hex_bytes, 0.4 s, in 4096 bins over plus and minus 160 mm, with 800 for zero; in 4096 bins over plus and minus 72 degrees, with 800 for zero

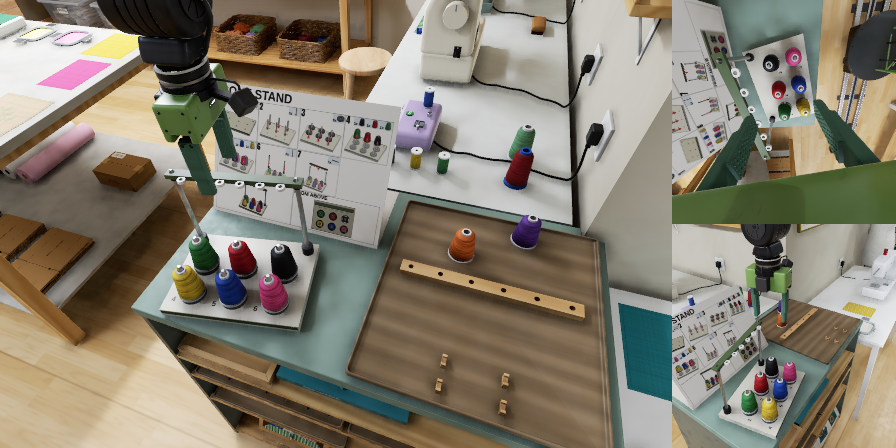R -196 369 464, 0 100 0, -17 0 -99, 74. Camera 683, -4 73 68, 100 6 0

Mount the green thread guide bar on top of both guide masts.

8B6BAD6E97FE7FC7FF286
